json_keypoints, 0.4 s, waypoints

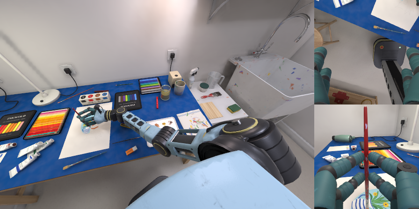R 629 115 123, 50 87 0, 87 -50 0, 3, tips 19 -10 131, 19 10 131, -19 10 131, -19 -10 131. L 465 328 404, 0 0 -100, 0 -100 0, 112, tips 19 66 131, 19 -66 131, -19 -66 131, -19 66 131. Base. Head -34 49. Camera 118 -42 613, 54 -37 -75, -56 -83 0
{"right": {"points": [569.0, 10.5, 122.7, 618.8, 120.4, 122.6, 639.0, 108.7, 122.7], "thumb": [18.6, -10.0, 130.7], "index": [18.6, 9.5, 130.6], "middle": [-18.6, 9.8, 131.1], "ring": [-18.6, -9.9, 131.0]}, "left": {"points": [465.4, 328.7, 523.9, 465.2, 262.6, 404.0, 465.2, 394.3, 403.8], "thumb": [18.6, 66.1, 131.1], "index": [18.6, -66.1, 131.0], "middle": [-18.6, -66.1, 131.0], "ring": [-18.6, 66.1, 131.1]}, "base": [0.0, 0.0, 0.000], "head": [-0.599, 0.852]}

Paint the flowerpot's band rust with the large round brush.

{"right": {"points": [570.9, 11.2, 119.6, 622.1, 120.1, 119.5, 639.5, 110.2, 119.5], "thumb": [18.6, -8.2, 130.1], "index": [18.6, 5.4, 129.0], "middle": [-18.6, 5.9, 129.6], "ring": [-18.6, -5.7, 129.1]}, "left": {"points": [465.5, 328.6, 523.8, 465.4, 262.7, 403.8, 465.3, 394.4, 403.7]}}
